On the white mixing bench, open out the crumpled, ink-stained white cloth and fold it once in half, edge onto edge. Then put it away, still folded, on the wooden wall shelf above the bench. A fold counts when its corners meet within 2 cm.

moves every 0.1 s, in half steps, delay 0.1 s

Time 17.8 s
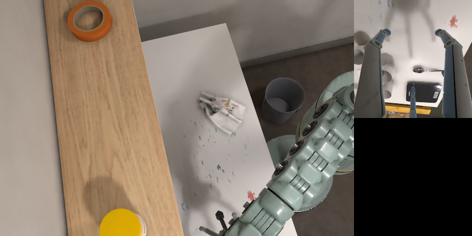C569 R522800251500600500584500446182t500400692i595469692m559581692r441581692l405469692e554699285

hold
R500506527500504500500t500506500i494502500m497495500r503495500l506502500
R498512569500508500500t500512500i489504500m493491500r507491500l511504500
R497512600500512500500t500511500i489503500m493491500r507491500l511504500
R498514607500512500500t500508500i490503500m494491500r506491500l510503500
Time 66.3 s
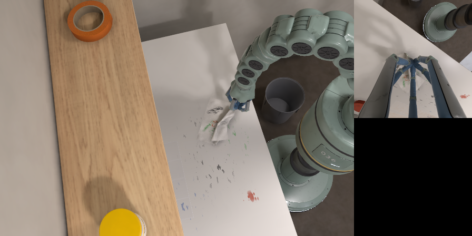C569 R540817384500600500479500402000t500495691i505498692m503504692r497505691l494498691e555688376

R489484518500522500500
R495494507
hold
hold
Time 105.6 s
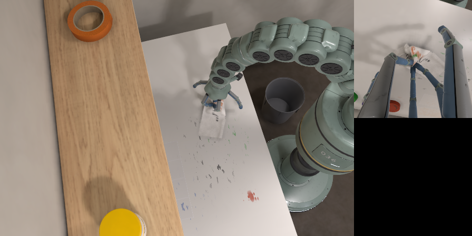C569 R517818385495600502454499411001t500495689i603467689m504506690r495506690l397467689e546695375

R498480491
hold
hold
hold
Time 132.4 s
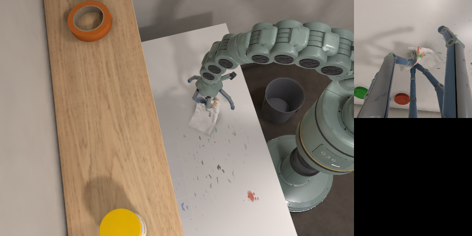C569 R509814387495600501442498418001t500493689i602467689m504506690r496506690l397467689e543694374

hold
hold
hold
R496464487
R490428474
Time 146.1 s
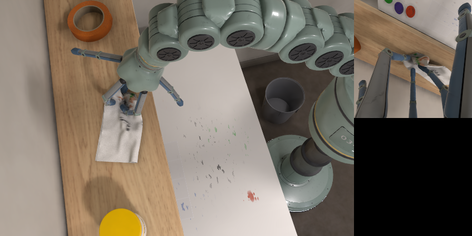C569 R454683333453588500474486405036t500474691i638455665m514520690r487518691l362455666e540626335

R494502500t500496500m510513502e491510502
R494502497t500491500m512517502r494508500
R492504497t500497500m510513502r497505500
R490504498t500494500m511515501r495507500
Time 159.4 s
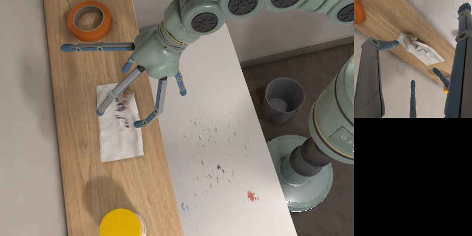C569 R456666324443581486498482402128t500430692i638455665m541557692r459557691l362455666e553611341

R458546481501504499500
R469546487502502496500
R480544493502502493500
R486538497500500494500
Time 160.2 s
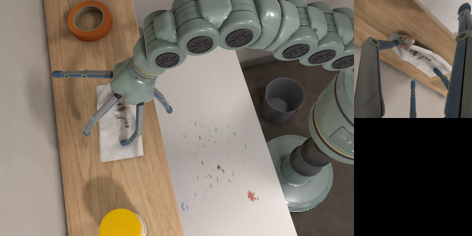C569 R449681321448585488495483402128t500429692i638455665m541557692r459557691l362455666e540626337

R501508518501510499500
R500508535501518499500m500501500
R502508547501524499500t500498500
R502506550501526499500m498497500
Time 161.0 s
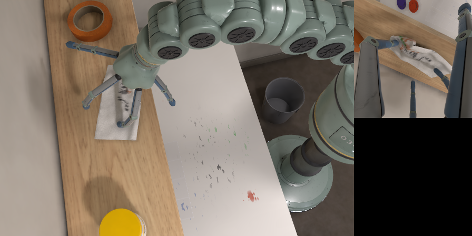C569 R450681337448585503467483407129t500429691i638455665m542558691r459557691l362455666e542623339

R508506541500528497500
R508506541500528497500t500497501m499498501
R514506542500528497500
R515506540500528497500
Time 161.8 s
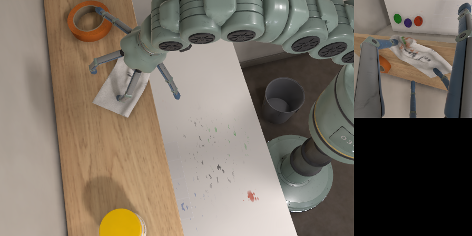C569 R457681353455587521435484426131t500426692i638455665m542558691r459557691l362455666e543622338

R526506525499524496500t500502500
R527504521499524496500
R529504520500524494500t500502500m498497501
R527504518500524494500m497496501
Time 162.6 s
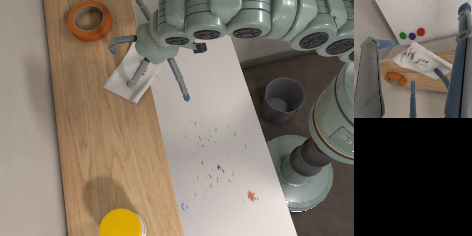C569 R468681360466590529415485450129t500429692i638455665m542558691r459557691l362455666e545619338

hold
hold
hold
hold
hold
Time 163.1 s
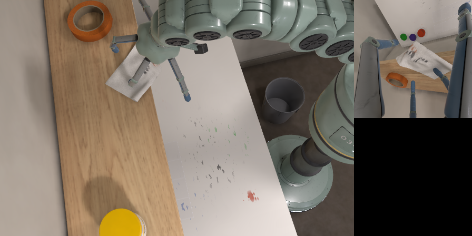C569 R468681360467590529415485450129t500429692i638455665m541557692r459557691l362455666e545620337

hold
R508506512499510501500m498498500
R516510523494520505500
R523512528493526507500
R523512525494526508500m499499501
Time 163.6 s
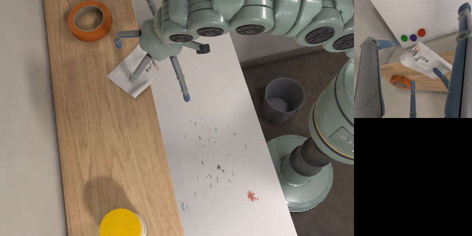C569 R471682363467590529410479461129t500429692i638455665m542557691r459557691l362455666e548616340

R522510521494526508500
R519510521494526508500
R519510521495524507500
R513510520495522507500
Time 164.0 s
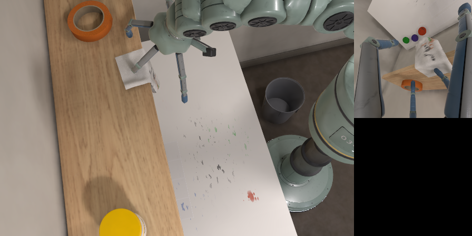C569 R475684367465588531407471479130t500429692i638455665m542558692r459557691l362455666e554612342

R511508517497520506500
R506508519497518506500m497496501
R501506513500512503500
hold
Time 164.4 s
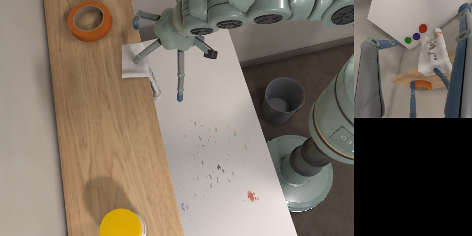C569 R476685371465588533406466491130t500429692i638455665m542558692r459557691l362455666e556611343

hold
Rm497496500
hold
hold
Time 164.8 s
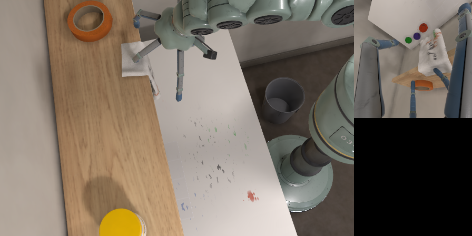C569 R476685371465588533406466491129t500429692i638455665m542557691r459557691l362455666e556611343

hold
hold
hold
hold
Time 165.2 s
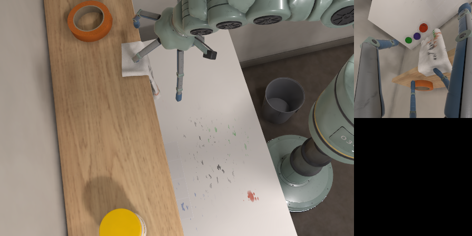C569 R476685371465588533406466491129t500429692i638455665m542557691r459557691l362455666e556611343

hold
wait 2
R484500504506488495500
R469496504510476493500m498497501
R457496504512470492500
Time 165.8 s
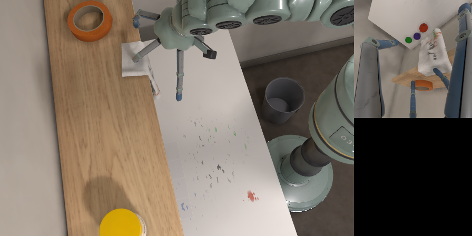C569 R475684371465587533406468486127t500429692i638455665m540555691r459557691l362455666e554612343

R455496501515470492500
R455496498517470492500m502502501
R455494495519468494500m503504500
R455496492517468495500m504505500
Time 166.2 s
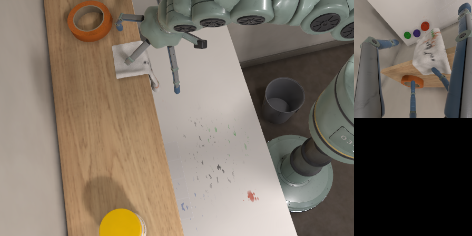C569 R466683371462586534410475463124t500429692i638455665m538552692r459557691l362455666e547618343

R455494487519468497500m505507500
R458494481520468498500m504505500
R461496478520470498500m504506500e483524491
R466496477518472499500m504506500
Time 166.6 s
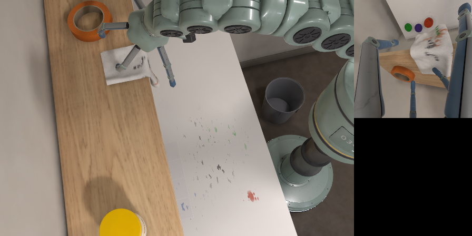C569 R457680369456583535421483442127t500429692i638455665m540555692r459557691l362455666e542623341

R468498477516472499500
R473498468513474499500m504506499
R476500465511476501500
R480500464511476501500m504506499
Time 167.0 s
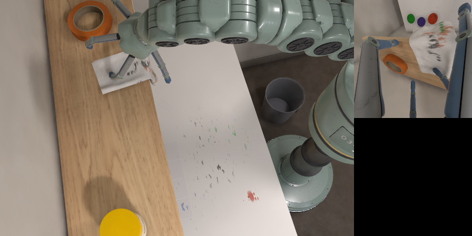C569 R451679364450580534433489427128t500429692i638455665m541556692r459557691l362455666e541625339

R485500460508478500500
R487502453507478499500m505507500
R490502447506480497500
R494502443503482497500m505507500
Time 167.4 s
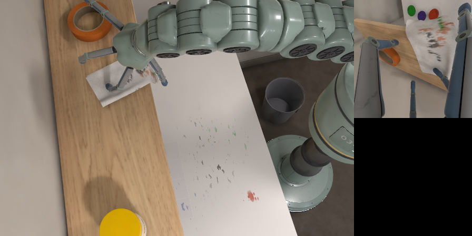C569 R447678356445578530444493417128t500429692i638455665m541556691r459557691l362455666e542624336

R497504440503484497500
R499504460503488500500
R501506483
R500506494501498499500m505507499
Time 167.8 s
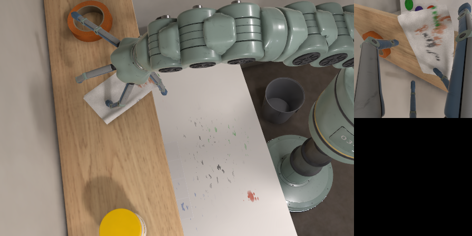C569 R447678347443578526452494413128t500429692i638455665m541557692r459557691l362455666e543624333

R499506496
Rm505507499
hold
hold
Rm506508499
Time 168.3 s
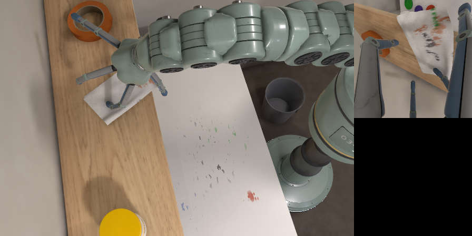C569 R447678347443578526452494413129t500429692i638455665m542557691r459557691l362455666e543624333

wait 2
R501506483
R502506463501498499500
R504506448501496499500
R505506446
R506506451503496500500m505507500
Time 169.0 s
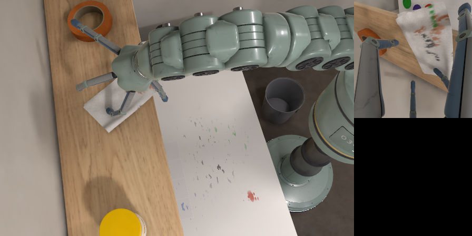C569 R447678340443578525453494412129t500429692i638455665m542558691r459557691l362455666e543625329

R506506451
R506506451503496497500
R506508454503496497500
R504508466
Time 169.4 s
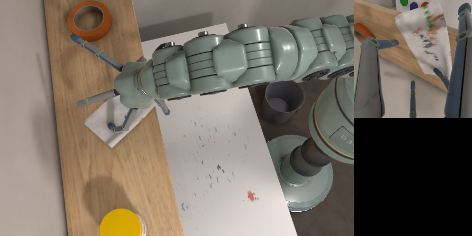C569 R449678332442578524454494411129t500429692i638455665m542557691r459557691l362455666e544625325

hold
Rm506509499
hold
hold
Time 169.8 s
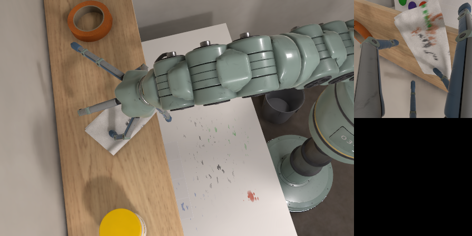C569 R450678328442578524455494411129t500429692i638455665m541557692r459557691l362455666e544625323

R499504493497498500500t500503500m502502500r501498500
R499502493490500501500t500509500i498501502m497495500r504494500l501500501
R506500495489506502500t500523499i493502507m488484500r512484500l504501504
R513498496491514502500t500526498i491503508m485479499r514480499l509503508
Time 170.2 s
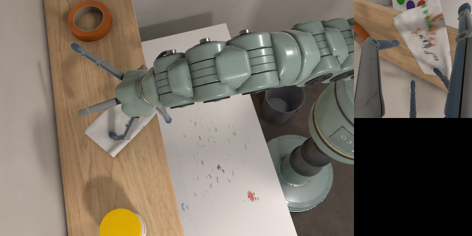C569 R449679327442579520454489412119t500435692i637455666m540555692r461553691l362455666e546623324

R519498494493518501500t500534494i491503507m480473496r519474496l510503509
R519502491494520500500t500485501i506498495m504505500r496506500l496499496
R517506492494520500500t500488502m504506501r496506501
R515508492494518500500t500494503i509497492m503504502r497504502
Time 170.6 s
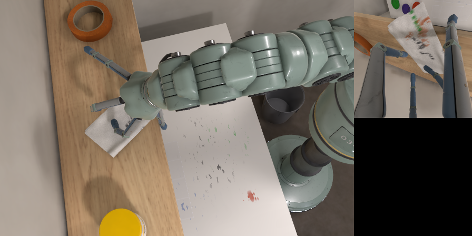C569 R453678327443579523445485418066t500462689i626459677m523532690r477532690l370458673e547622322

R512508495496512501500t500504500i505498495m499499500r501499500
R506512497497508500500t500495500i504499496m503504500r497504500
R504512499t500489500i505498495m506508500r494509500
R500512497i505498495
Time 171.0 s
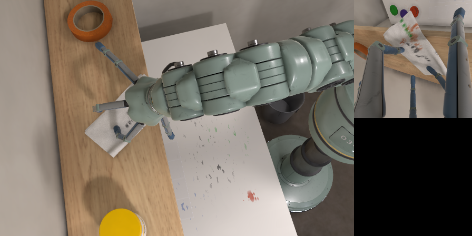C569 R455681326446580526437482425092t500447691i635456669m531542691r470542691l362455666e548623319

Rm504505500
R499508499500498500500t500496500m504506500
R495508488500488500500t500495500m505506500
R490508477500476497500t500495500m505507500
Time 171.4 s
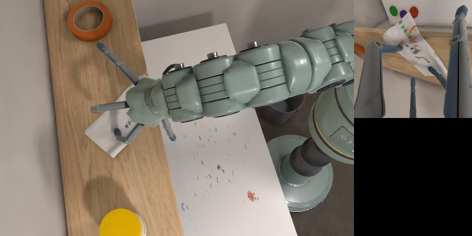C569 R455681325445579526438481424099t500444691i636456668m532544691r466547691l362455666e549622320

R487508471500470497500
R486508470499468499500m505507501
R489508470497468497500m506508501
R491508473499468496500
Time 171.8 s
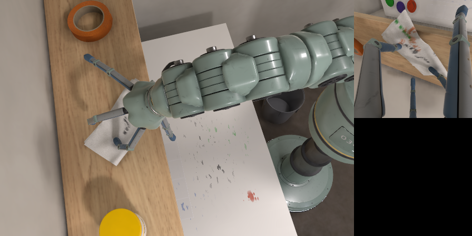C569 R453681319442580514454482413102t500441691i636456668m533545691r466547691l362455666e548621322

R490510474500468497500m505507501
R493510474500466497500t500500501m505507501
R497510473500466494500m506508501
R498510474502466493500
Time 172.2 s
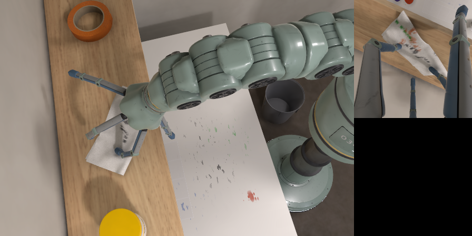C569 R451681313442581500475482405103t500441692i636456668m533546691r466547691l362455666e547621326

R498510474502468493500m506508500
R501510475500470494500t500501500
R502510476500472494500m507509500
R502512479502476496500
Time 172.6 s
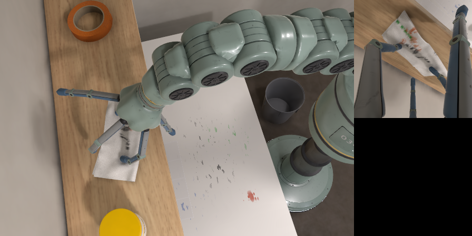C569 R452681308447584489495483402103t500442692i636456668m534546691r466547691l362455666e543623329

R502512482502478496500
R505510482502478496500
R506510483502480496500t500499500
R505510485503482497500e490518509
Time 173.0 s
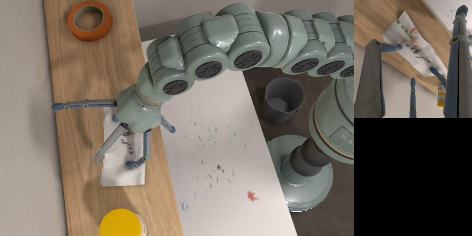C569 R453681304451585481509484402103t500443692i636456668m534547691r466547691l362455666e540627330

R505510490501488499500
Rt500499499m506508501
hold
hold
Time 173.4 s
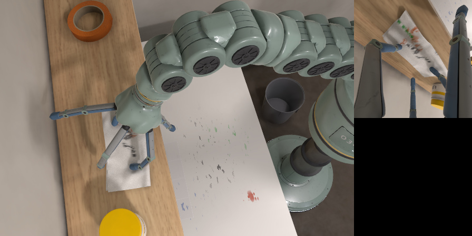C569 R454681303453586479515484402103t500442691i636456668m534547691r466547691l362455666e539628332

R500510497
R500502497501500501500t500500501
R503486497501500504500
R513466499500500508500t500495500m508511500r497505500
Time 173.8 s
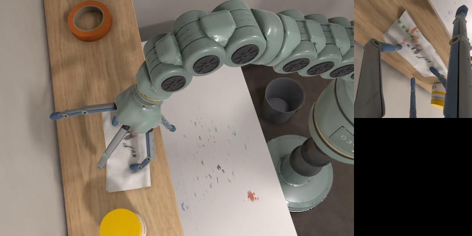C569 R454681303453585478515484403107t500442691i636456668m537551692r466547691l362455666e540627332

R524446505498500513500t500489500m506509499r493509500
R545434513498500513500t500485500r491513500
R563430516t500487500r492510500
R578434518500500503500t500493500
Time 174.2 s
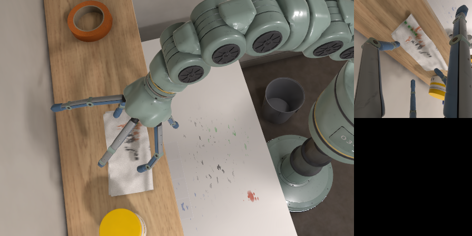C569 R460670304446581477517484403133t500428692i636456667m544561691r458558692l362455666e555610333

R587440518
R595452521
R601466522503498494500
R602474523
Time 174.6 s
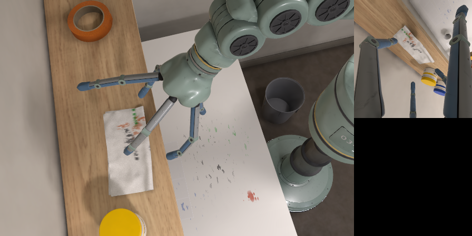C569 R479659308444580477517483403139t500424692i636456667m545562691r455561692l362455666e577596337

R602478523503500492500
R581484518
R541492509
hold
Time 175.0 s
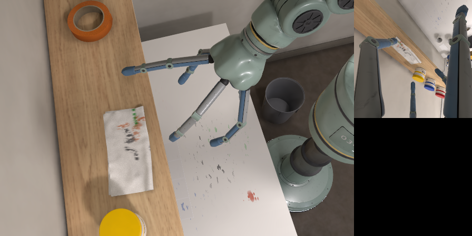C569 R498655313446581477517484403139t500424692i636456667m545562691r455561692l362455666e592591339

hold
hold
hold
hold
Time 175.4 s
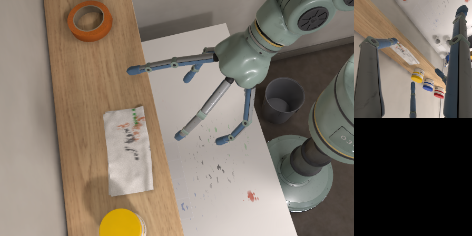C569 R498655313447582478517484403139t500424692i636456668m545562691r455561692l362455666e591591339

hold
hold
hold
hold
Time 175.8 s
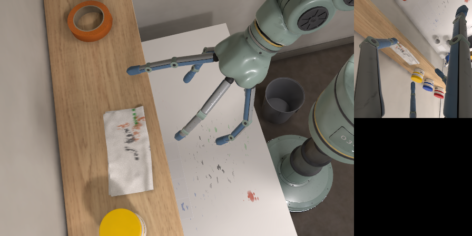C569 R498655313447582478516484403139t500424692i636456667m545562691r455561692l362455666e591591339

hold
hold
hold
hold
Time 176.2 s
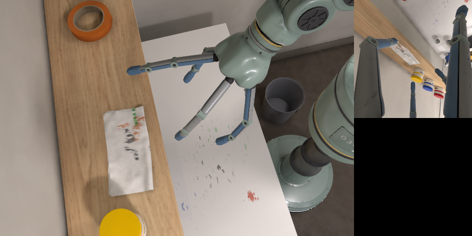C569 R498655313447582478517484403139t500424692i636456668m545562691r455561692l362455666e591591339

hold
hold
hold
hold
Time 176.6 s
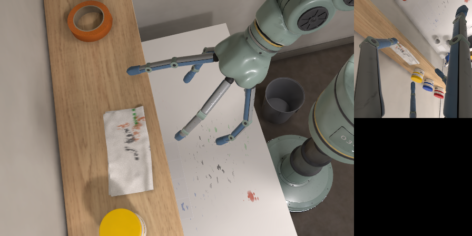C569 R498655313447582478517484403139t500424692i636456668m545562691r455561692l362455666e591591339

done
